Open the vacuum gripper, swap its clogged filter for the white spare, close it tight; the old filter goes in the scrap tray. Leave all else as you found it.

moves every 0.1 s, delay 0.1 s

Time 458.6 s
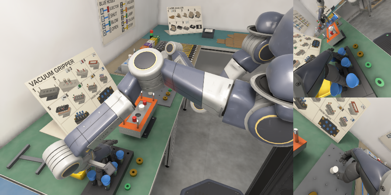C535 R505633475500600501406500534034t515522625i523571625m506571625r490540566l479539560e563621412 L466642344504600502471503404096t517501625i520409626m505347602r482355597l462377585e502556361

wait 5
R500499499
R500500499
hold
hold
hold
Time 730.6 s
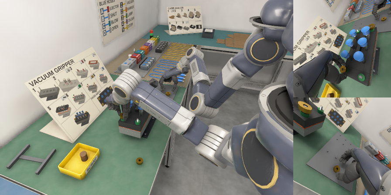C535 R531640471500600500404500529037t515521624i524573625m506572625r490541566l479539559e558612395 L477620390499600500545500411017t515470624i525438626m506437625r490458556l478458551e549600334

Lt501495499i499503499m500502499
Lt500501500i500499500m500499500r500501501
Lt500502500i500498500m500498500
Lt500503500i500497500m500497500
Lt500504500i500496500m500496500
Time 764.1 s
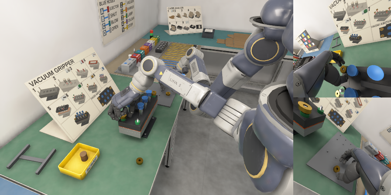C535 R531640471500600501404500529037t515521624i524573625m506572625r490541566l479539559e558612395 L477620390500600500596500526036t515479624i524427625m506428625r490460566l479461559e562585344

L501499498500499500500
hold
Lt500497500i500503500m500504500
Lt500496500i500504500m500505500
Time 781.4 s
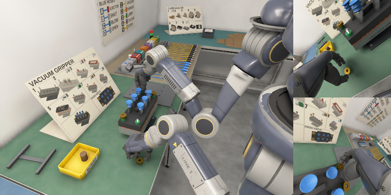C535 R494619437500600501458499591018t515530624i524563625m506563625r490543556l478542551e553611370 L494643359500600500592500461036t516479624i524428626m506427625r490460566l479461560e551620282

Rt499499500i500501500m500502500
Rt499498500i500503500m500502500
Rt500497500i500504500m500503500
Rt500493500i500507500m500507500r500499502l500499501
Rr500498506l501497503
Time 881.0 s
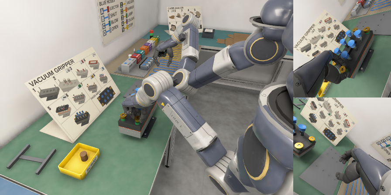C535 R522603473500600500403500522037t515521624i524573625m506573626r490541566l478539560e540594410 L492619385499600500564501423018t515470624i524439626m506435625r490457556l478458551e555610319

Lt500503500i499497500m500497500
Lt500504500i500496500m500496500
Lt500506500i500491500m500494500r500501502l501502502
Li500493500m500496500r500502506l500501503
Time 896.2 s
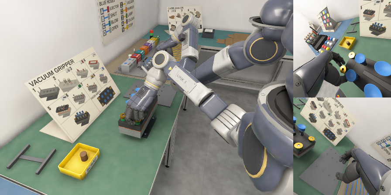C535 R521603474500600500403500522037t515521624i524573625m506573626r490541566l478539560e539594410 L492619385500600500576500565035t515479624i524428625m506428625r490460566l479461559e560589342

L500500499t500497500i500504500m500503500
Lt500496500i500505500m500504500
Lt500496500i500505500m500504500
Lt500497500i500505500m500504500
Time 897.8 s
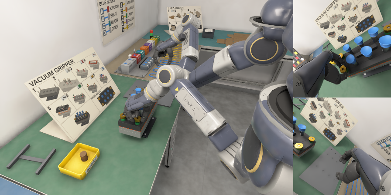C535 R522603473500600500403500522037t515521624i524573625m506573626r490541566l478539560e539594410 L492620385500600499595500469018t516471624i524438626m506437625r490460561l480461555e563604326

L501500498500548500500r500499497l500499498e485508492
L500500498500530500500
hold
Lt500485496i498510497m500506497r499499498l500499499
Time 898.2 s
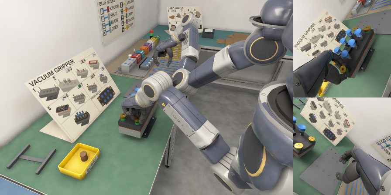C535 R521603474500600500403500522037t515521624i524573625m506573626r490541566l478539560e540594410 L492620385499600500564500423018t516471624i524438626m506438625r491459558l479460553e558608321

Lt499488497i498508498m500505498
Lt500491498i499506498m500504498
Lt500497499i500502499m500502499r500500501
Lt501500500i500499500m500499500r501501501l500501501
Lt500502500i500498500m500498500
Lt500503500i500497500m500497500
Lt500504500i500496500m500496500
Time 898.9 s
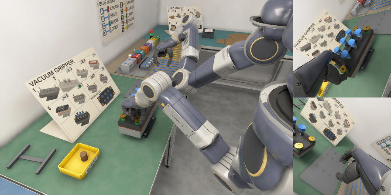C535 R522603473500600500403500522037t515521624i524573625m506573626r490541566l478539560e540594410 L492620385500600500565500424023t516473624i525436626m506435625r491459558l479460553e558608321

Lt500505500i499492500m500494500r500500502l501501503
Lm500495500r499499504
Lt499502500i499496499r499500504l500500502
Lr499500504l500500502
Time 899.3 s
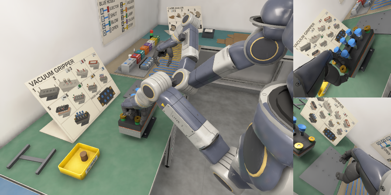C535 R522603473500600500403500522037t515521624i524573625m506573626r490541566l478539560e540594410 L492620384500600500565500424035t516478624i524428626m506429625r490459561l479461555e558608321

L501499499500497500500r500500503
L501499499500479500500r500500502l500500502
L501500499500459500500i500501500r500500502l500500502
L501499500500450500500
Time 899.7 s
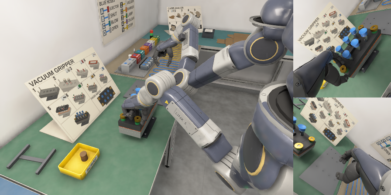C535 R521603473500600500403500522037t515521624i524573625m506573626r490541566l478539560e540594410 L492620384500600499580499440036t515479624i523427625m506428625r490459564l479461557e559608321

L501498500500449501500l500500502
L501499499500449501500
L500499499500448500500e502471533
L500499499500448500500
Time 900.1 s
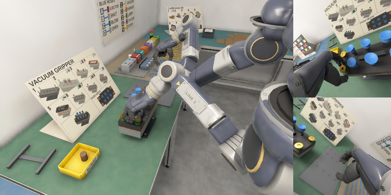C535 R522603474500600500403500522037t515521624i524573625m506573626r490541566l478539560e540594410 L492620385501600500599499514035t515479624i523428625m506428625r490459565l478461560e564600329

L500498499500452501500
L500498498499471501500
hold
L500499498500499500500
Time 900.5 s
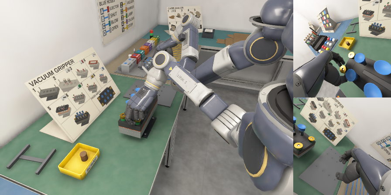C535 R521603474500600500403500522037t515521624i524573625m506573626r490541566l478539560e540594410 L492620385500600499577501564035t515479624i523428625m506428625r490459566l478461560e561589342

hold
L501500499t500496500i500502500m500503500
Li500503500m500504500
Lt500496500i500503500m500504500
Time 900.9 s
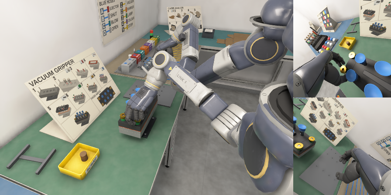C535 R522603473500600500403500522037t515521624i524573625m506573626r490541566l478539560e540594410 L492620385500600499577501564032t515477624i523429625m506430625r490459566l478461560e560588342

Lt500496500i500503500m500504500
Li500503500m500504500
Lt500497500i500503500m500504500
Lt500501500i500503500m500504500
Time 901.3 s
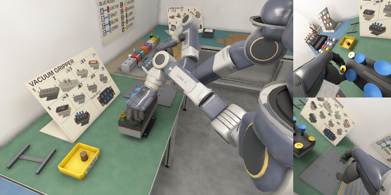C535 R522603474500600500403500522037t515521624i524573625m506573626r490541566l478539560e540594410 L492620385500600499577501564024t515473624i523433625m506435625r490459566l478461560e560588342

Li500503500m500504500
L500499499500503500500i500503500m500499500
L501500499500521500500i500503500
L501500499501541499500i500504500e515525474
L501499498501550500500t500493499i500502500m500504499l500500499
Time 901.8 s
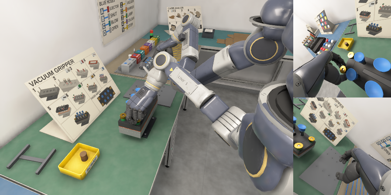C535 R521603474500600500403500522037t515521624i524573625m506573626r490541566l478539560e540594410 L492620385500600499585500553023t515474624i524436625m506436625r490459566l478461560e562591339

L501499499500551500500t501486497i499506498m500508498r500500497l501500497
L501500499500551500500t502480494i498509496m500511496
L501500499501551500500t501482495r500500497l501499497
L501500499501551500500t501482494i499510497m499511496r500500497l501499497e488514484
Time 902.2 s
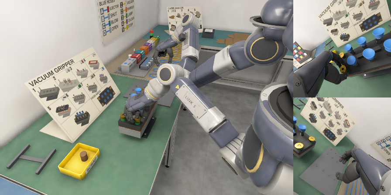C535 R522603473500600500403500522037t515521624i524573625m506573626r490541566l478539560e540594410 L492620385501600499598499479019t516471624i524437625m506437625r490459563l479461557e564603326

L501499499500548500500
L501499499500530501500t500482494r500500497l500500498
Ll500500498
L501499499501502500500t499485496i498508498m501509497r500499497l500500498
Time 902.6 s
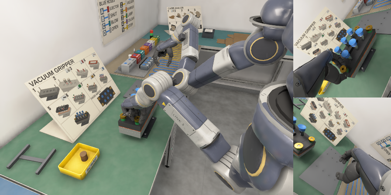C535 R521603474500600500403500522037t515521624i524573625m506573626r490541566l478539560e540594410 L492620385499600499565500424018t516471624i524437625m505438625r490459560l479460554e558608321

Lt499488497i498506498m501507497l500499498
Lr500499498
Lt500490498i499505499m500506498
Lt500496499i500502499m500502499r500500501
Lt500501500i500499500m500499500l500501501
Lt500502500i500498500m500498500
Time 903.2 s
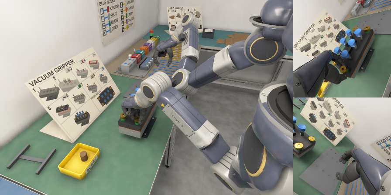C535 R522603474500600500403500522037t515521624i524573625m506573626r490541566l478539560e540594410 L492620385499600500564500423021t515472624i524436625m506436626r490459558l479459552e558608321

Lt500503500i500497500m500497500
Lt500504500i500496500m500496500
L501500498t500505500i500493500m500492500r500501503l501501503
Lm500494500r500501504
Lr500500504
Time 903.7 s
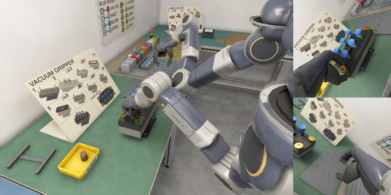C535 R522603474500600500403500522037t515521624i524573625m506573626r490541566l478539560e540594410 L492620385499600500564500423030t515477624i524431625m506431626r490459559l479461553e558608321

Lr500499503l500500502
L500499499500496500500r500500502
L500500499500478500500r500500502l500500502
L501500499500459500500r500500502l500500502
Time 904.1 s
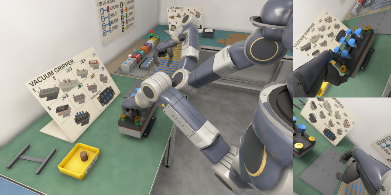C535 R522603474500600500403500522037t515521624i524573625m506573626r490541566l478539560e540594410 L492620384500600500566500425036t515479624i524428625m506428626r490459563l479461556e558608321

L502498500500450500500r500500502
L501498500500449500500r500501501l500500502e514479524
L501499499500449501500
L501499499499449501500
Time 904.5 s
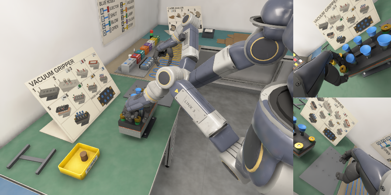C535 R522603474500600500403500522037t515521624i524573625m506573626r490541566l478539560e540594410 L492620385501600500599499485036t515479624i524428625m506428626r490459566l479461559e565602327

L500498499499449500500
L500498499500452500500
L500498499500470501500
hold
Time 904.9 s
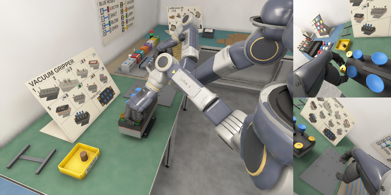C535 R522603474500600500403500522037t515521624i524573625m506573626r490541566l478539560e540594410 L492620385500600500582500557036t515479624i524428625m506428626r490460566l479461560e562590341

hold
hold
Lt500496500i500504500m500505499
Lt500495500i500505500m500506499
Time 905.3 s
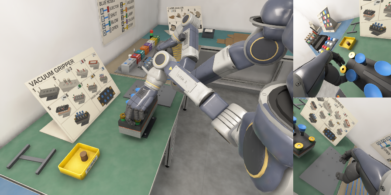C535 R522603473500600500403500522037t515521624i524573625m506573626r490541566l478539560e540594410 L492619385500600499577501564036t515479624i524428625m506428626r490460566l479461560e561588342

Lt500495500i500505500m500506500
Lt500496500i500505500m500505500
Lt500496500i500505500m500505500
Lt500496500i500505500m500505500
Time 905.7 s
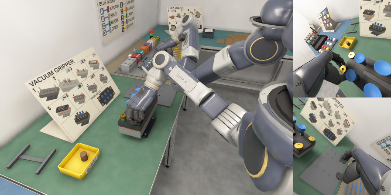C535 R522603474500600500403500522037t515521624i524573625m506573626r490541566l478539560e540594410 L492620385500600499577501564024t515473624i524434625m506435625r490460566l479461560e561588342

L501500498500503500500t500501500i500503500m500500499
L501500499500521499500t500493498i499503499m500503498l500500499e510512488
L501501499500541499500t501485496i499506498m499507497r500500497l500500498
L501500498501550500500t501481494i499508497m499509497l501500497
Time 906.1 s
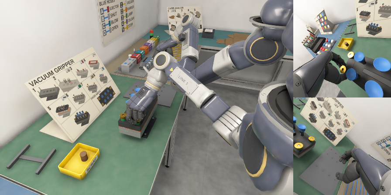C535 R521603474500600500403500522037t515521624i524573625m506573626r490541566l478539560e540594410 L492620385501600499585500553021t516472624i524437626m506436625r490460566l479461559e563590340

L501500498501551501500t501481494i499509497r500500497
L501500498500551501500t500482494m500509497r500500497l501499497e499523473
L500500498500551500500r500500497
L500500498500551500500r500500497l500500498
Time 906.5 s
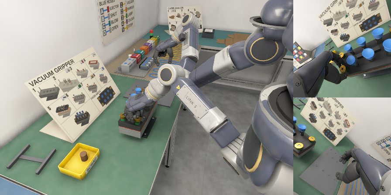C535 R522603473500600500403500522037t515521624i524573625m506573626r490541566l478539560e539594410 L492620385500600499598500479018t517470624i524437625m506437625r490460562l479461556e565603326

L500500498500548500500t499483494r500500497l500500498
L500500499501530500500
hold
Lr499499498l500499498
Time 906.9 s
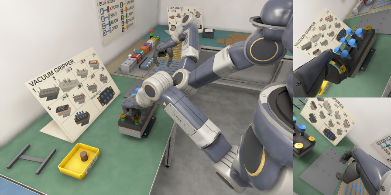C535 R521603474500600500403500522037t515521624i524573625m506573626r490541566l478539560e539594410 L492620385499600500565500424018t516470624i524438625m506437625r491460558l479460553e559608322

Lt498485496i499507498m500507497
Lt499491498i499504499m500504499r500499499l500500499
Lt500497499i500501499m500502499r500500501l500501501
Lt501500500i500499500m500499500
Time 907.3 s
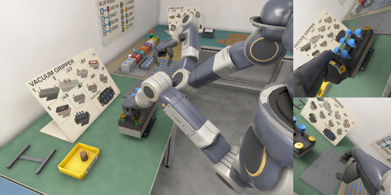C535 R522603474500600500403500522037t515521624i524573625m506573626r490541566l478539560e539594410 L492620385499600500564500424019t516471624i524438625m506437625r490459557l479460551e559608322

Lt500501500i500498500m500498500r500501501
Lt500503500i500497500m500497500
Lt500504500i500496500m500496500
Lt499506500i500493500m500494500r500500502l500500503
Lt499504500m500495500r500499505
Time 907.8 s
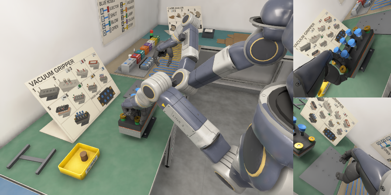C535 R522603474500600500403500522037t515521624i524573625m506573626r490541566l478539560e539594410 L492620385500600500565500424028t516475624i524433625m506432625r490460558l478461553e559608322

L501499498
Lr500501503l501500502
L501499499500497500500r500500502
L501500499500479500500r500500502l500500502e511494504
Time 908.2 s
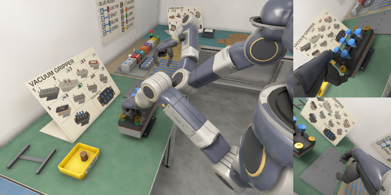C535 R522603474500600500403500522037t515521624i524573625m506573626r490541566l478539560e539594410 L492620385500600500565500424035t515478624i524428625m506428625r490460563l479461556e559608322

L501500499500459500500r500500502l500500502
L501499499500450500500r500500502
L500499499500449500500l500500502
L500499499500449501500
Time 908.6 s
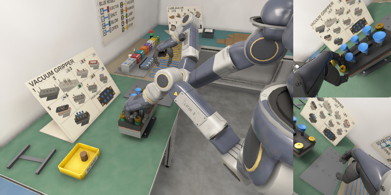C535 R522603474500600500403500522037t515521624i524573625m506573626r490541566l478539560e539594410 L492620385501600500597499475035t515479624i524428625m506428625r490460566l479461558e565604325

L500498499499448501500
L499498499499448500500
L499498499500452500500
L500498498500471501500e490478521
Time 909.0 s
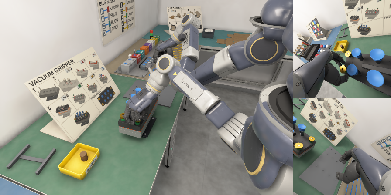C535 R522603474500600500403500522037t515521624i524573625m506573626r490541566l478539560e539594410 L492620385501600500586499550035t515479624i524428625m506428625r490460566l478461560e564593338

L501499498500490501500
hold
hold
Lt500496500i500503500m500504500
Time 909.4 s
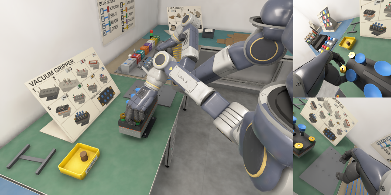C535 R522603473500600500403500522037t515521624i524573625m506573626r490541566l478539560e539594410 L492620385500600500576500565035t515479624i524428625m506428625r490460566l478461560e562587343

Li500504500m500505500
Lt500496500i500504500m500505500
Lt500496500i500504500m500505500
Li500504500m500505500
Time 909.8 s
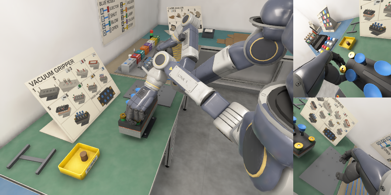C535 R522603474500600500403500522037t515521624i524573625m506573626r490541566l478539560e539594410 L492620385500600500577500564026t516474624i524432625m506434625r490460566l478461560e562587343

Lt499497500i500504500m500505500
L500499499500504500500t499501500i500504500m500500499
L500500499500522499500i500504500m500499499
L501500499500541499500t500499500i499500500m500501500
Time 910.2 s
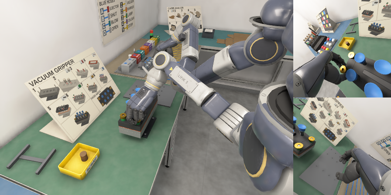C535 R522603474500600500403500522037t515521624i524573625m506573626r490541566l478539560e539594410 L492620385500600500581500559022t515474624i524437625m506436625r490460566l478461560e562588342

L501500498500549500500t501491498i499503499m500505499r500500499l501500499
L502500498500551501500t501484496i499507498m500508498r500500497l501500497e506527469
L501500499501551500500t501480494i499511497m500510496
L501500499500551500500t501482494r500500497l500500497
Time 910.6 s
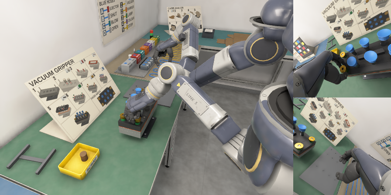C535 R522603473500600500403500522037t515521624i524573625m506573626r490541566l478539560e539594410 L492620385500600499599500488019t516470624i524436626m506437625r490460564l479461558e566600330

L501500499500551500500i498511496m499510496r500500497
L501499499501548500500r500500497l500500498
L501499499501530500500r500500497l501499498
Lr500500497l501499498
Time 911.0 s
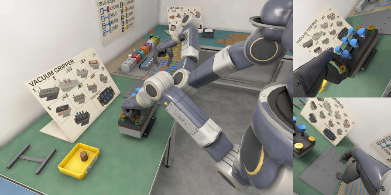C535 R521603474500600500403500522037t515521624i524573625m506573626r490541566l478539560e539594410 L492620385500600500567500426017t516470624i524437625m506439625r490460561l479461555e561607322

hold
L502499499500500500500t500482494i498510497r500499498l500500498
Lt500486496i498508498m500507497
Lt500495499i499503499m500502499r499500500l500500501
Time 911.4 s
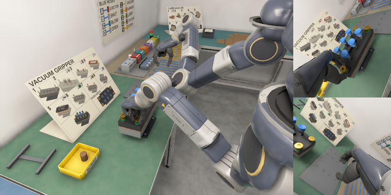C535 R522603474500600500403500522037t515521624i524573625m506573626r490541566l478539560e540594410 L492620385500600500564500424017t516470624i524437625m505438625r491460558l479460552e559607322

Lt500501500i500499500m500499500r500501501
Lt500502500i500498500m500498500
Lt500503500i500497500m500497500
Lt500504500i500497500m500496500
Lt500505500i500495500m501492500r500500502l500500502
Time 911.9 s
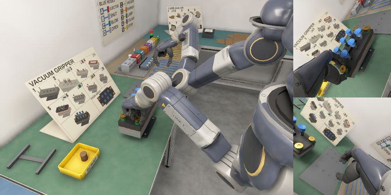C535 R522603473500600500403500522037t515521624i524573625m506573626r490541566l478539560e539594410 L492620385500600500564500424024t515473624i524433625m505435625r491460559l479460554e559607322

Lt500504500m501492500r500501503l500500503
Lt500503500i500497500m501496500r499499504l500500503
Lr500499504l500500503
L500499498500497500500r500499503
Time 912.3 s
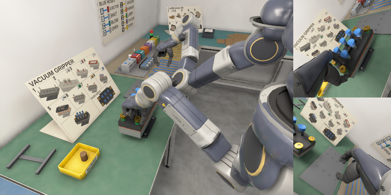C535 R522603474500600500403500522037t515521624i524573625m506573626r490541566l478539560e540594410 L492620385500600500564500423035t515478624i524429625m506427625r490460562l479460557e560607322

L500500498500478500500r500500502e512495503
L501500499500459500500r500500502l500501502
L502499500500451500500
L501498500500449501500
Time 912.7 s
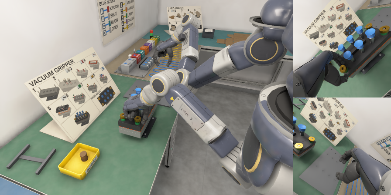C535 R522603473500600500403500522037t515521624i524573625m506573626r490541566l478539560e539594410 L492620385501600499590499456035t515478624i524428626m506428625r490460566l479460559e564605323

L500498500500448501500
L500499499500448501500
L500499499499448501500
L500498499499452500500e486466534
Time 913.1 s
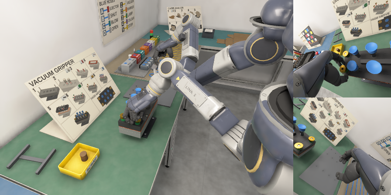C535 R522603474500600500403500522037t515521624i524573625m506573626r490541566l478539560e540594410 L492620385500600500594500533035t515478624i524428626m506428625r490460566l479461560e566596334

L500497499500471500500
hold
L501499498500499500500
hold
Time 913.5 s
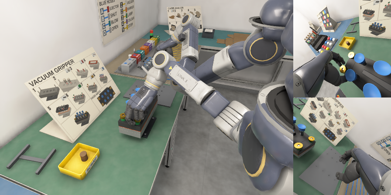C535 R521603474500600500403500522037t515521624i524573625m506573626r490541566l478539560e539594410 L492620385500600499577500564035t515478624i524428626m506428625r490460566l479461560e562587343

Lt500497500i500505500m500504500
L500500499t500496500m500505500
Li500506500m500505500
Lt500497501i500506500m500505500
